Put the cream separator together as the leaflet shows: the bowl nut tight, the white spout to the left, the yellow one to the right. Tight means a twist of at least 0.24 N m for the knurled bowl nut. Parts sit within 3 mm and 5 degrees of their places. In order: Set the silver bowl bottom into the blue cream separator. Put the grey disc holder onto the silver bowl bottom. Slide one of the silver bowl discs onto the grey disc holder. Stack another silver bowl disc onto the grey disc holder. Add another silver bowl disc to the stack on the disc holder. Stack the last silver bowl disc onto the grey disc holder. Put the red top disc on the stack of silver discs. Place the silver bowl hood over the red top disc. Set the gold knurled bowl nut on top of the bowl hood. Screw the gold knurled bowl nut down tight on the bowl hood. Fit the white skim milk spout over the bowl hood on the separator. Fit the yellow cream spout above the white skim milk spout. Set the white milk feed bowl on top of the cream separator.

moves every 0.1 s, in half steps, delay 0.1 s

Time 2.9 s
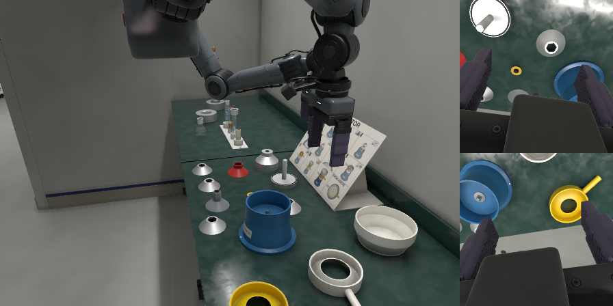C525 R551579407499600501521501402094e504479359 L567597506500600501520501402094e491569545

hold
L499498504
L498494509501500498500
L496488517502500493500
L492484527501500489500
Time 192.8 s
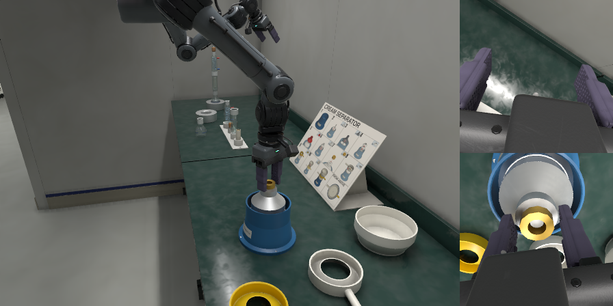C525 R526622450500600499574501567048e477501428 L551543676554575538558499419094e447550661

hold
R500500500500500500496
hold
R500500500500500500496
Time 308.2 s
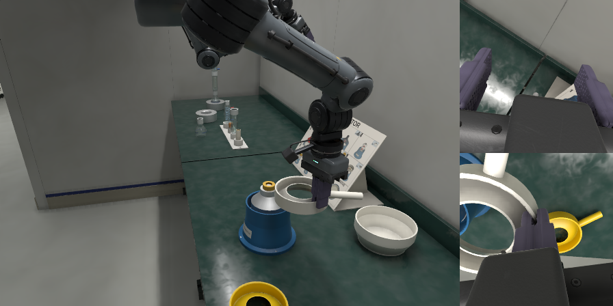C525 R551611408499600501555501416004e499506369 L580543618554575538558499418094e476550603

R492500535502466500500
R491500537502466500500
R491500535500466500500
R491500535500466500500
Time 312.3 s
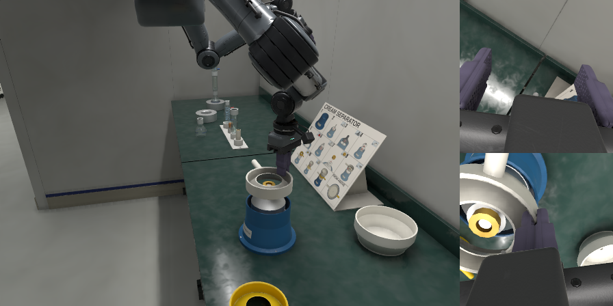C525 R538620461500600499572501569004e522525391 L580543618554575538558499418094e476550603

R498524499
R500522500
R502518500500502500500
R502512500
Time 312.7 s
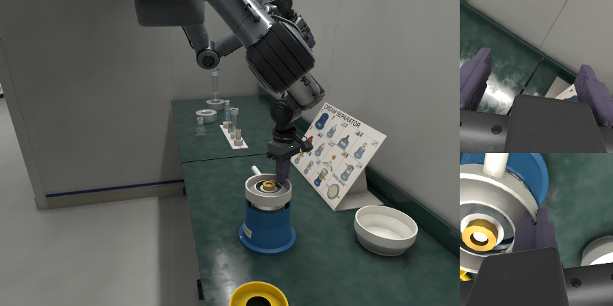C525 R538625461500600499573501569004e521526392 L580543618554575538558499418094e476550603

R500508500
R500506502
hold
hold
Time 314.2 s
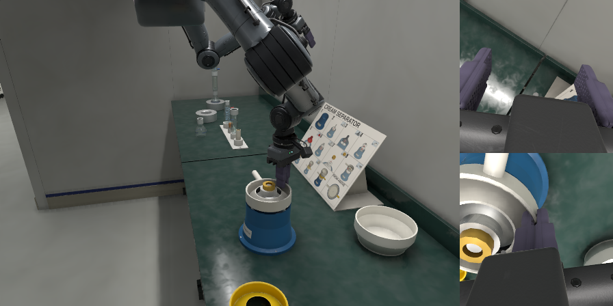C525 R538629461500600499573501568004e521527393 L580543618554575538558499418094e476550603

R502504500
R500504500
hold
R500502500
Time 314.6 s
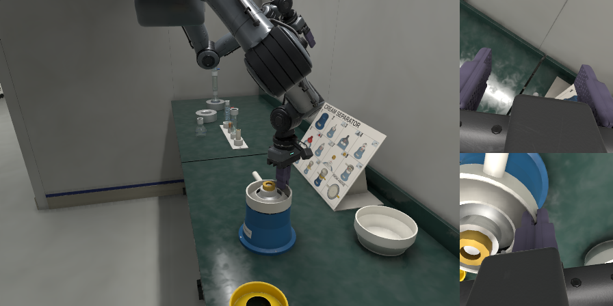C525 R538630460500600499573501568004e521527393 L580543618554575538558499418094e476550603

R500502500
R500504498
hold
R500502500
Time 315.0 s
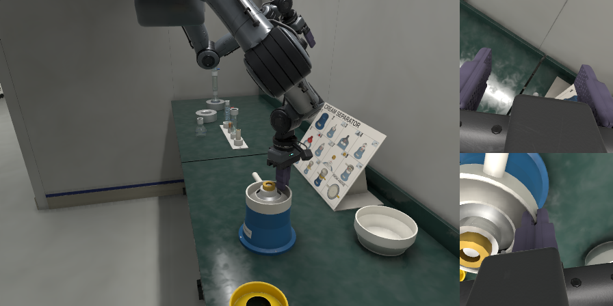C525 R538630460500600499573501568004e521528393 L580543618554575538558499418094e476550603

R500502502
R500502502
R500502500
hold
R500500500
hold
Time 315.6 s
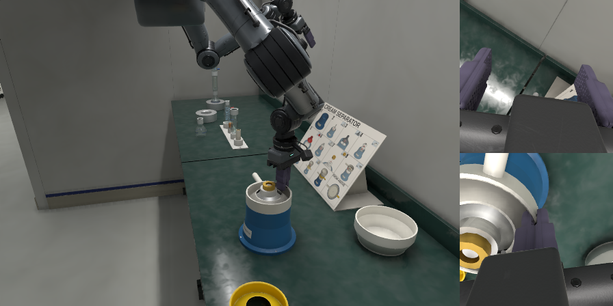C525 R538631460500600499573501568004e521528393 L580543618554575538558499418094e476550603

hold
hold
hold
hold
R500500500500500500514
R498500500500500500508
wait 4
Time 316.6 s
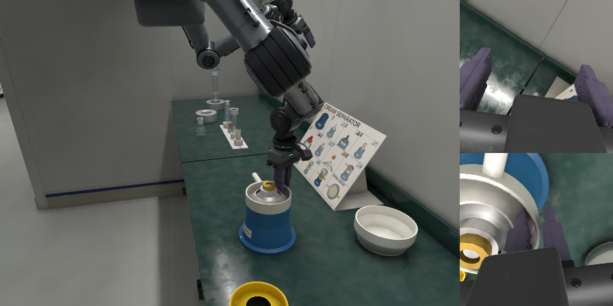C525 R538630461500600499573501568012e521528393 L580543618554575538558499418094e476550603

hold
hold
R500492500
R500484502
R502474501
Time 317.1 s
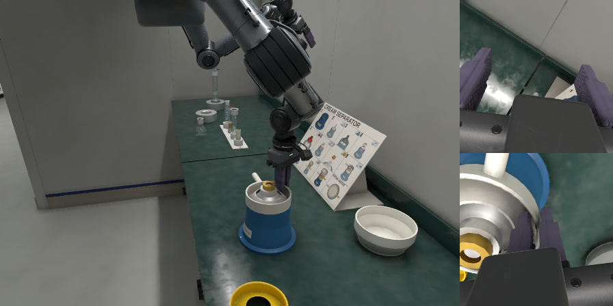C525 R538629461500600499573501568012e521527393 L580543618554575538558499418094e476550603

R500464500500500500504
R499458490
R497458482
R496470470
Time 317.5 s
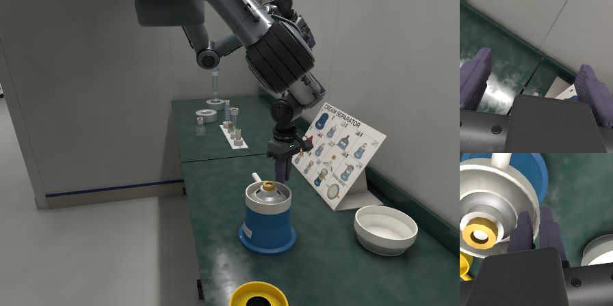C525 R538621459500600499573501568015e521523390 L580543618554575538558499418094e476550603

R495486458
R494496446
R495500441
R495502439
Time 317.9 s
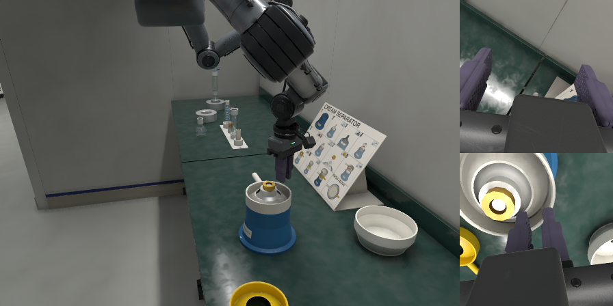C525 R537618451500600499573501568016e518518384 L580543618554575538558499418094e476550603

R495502439500502500500
R492502438
R490504438
R492504438
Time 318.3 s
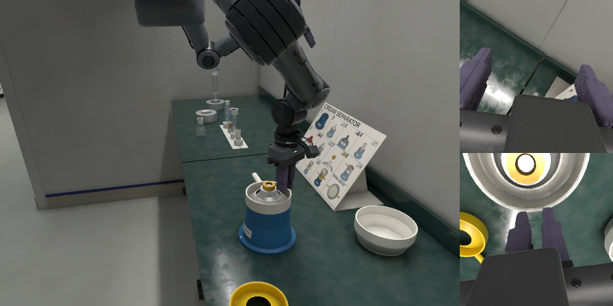C525 R536619437500600499574501567016e512510376 L580543618554575538558499418094e476550603

R495502439
R493504440
R491510442
R492518444
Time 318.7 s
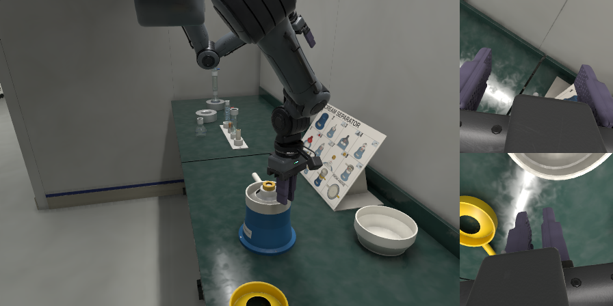C525 R534619424500600499574501567016e507501371 L580543618554575538558499418094e476550603

R490524447
R489528449
R485530450
R486532452
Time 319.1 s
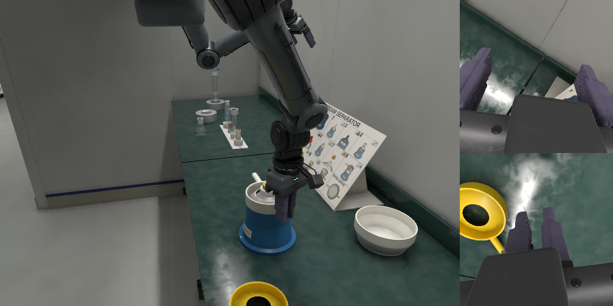C525 R532624412499600499574501567016e504498368 L580543618554575538558499418094e476550603

R488534452
R488534452
R488534452
R488534454
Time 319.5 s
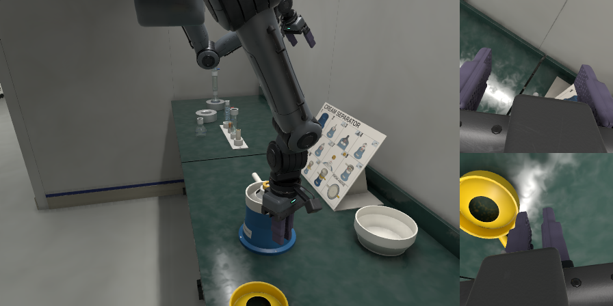C525 R529632401499600499574501567016e503498368 L580543618554575538558499418094e476550603

R489534457
R490540468
R492548477
R497554486
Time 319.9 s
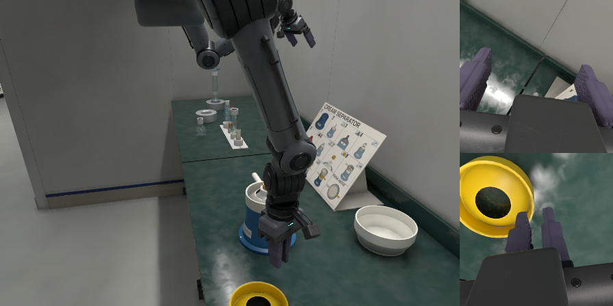C525 R526640391499600499574501567016e502502369 L580543618554575538558499418094e476550603

R500556494
R502554500
R500548502
R500538500
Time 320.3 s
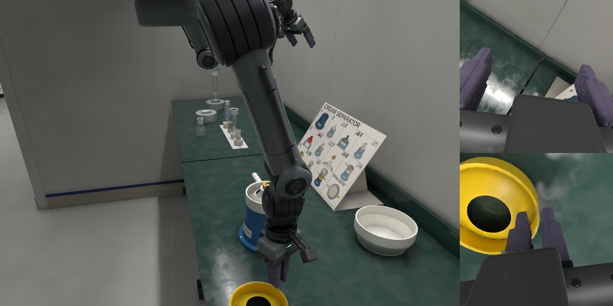C525 R526653390499600499574501567016e502512373 L580543618554575538558499418094e476550603

R500530500e508524516
R500520500
R502514500
hold
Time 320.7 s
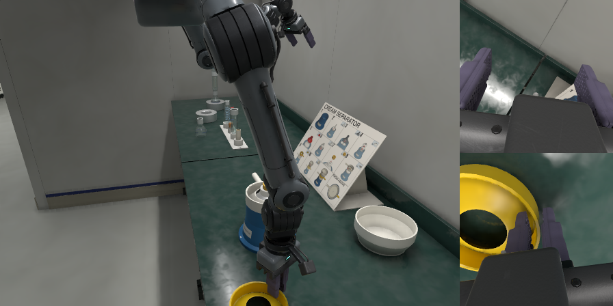C525 R526660390500600499574501567016e504519377 L580543618554575538558499418094e476550603

hold
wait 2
R500500500500500500484
hold
hold
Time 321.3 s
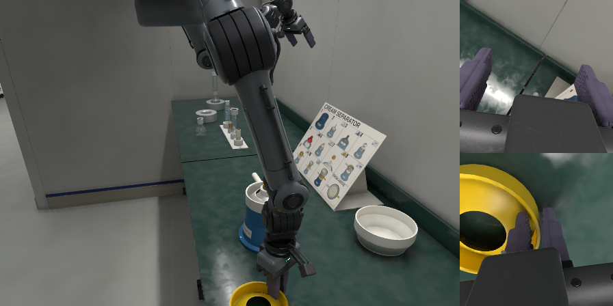C525 R526661390500600499574501567016e504519377 L580543618554575538558499418094e476550603

hold
hold
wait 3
R500494502
R500484502
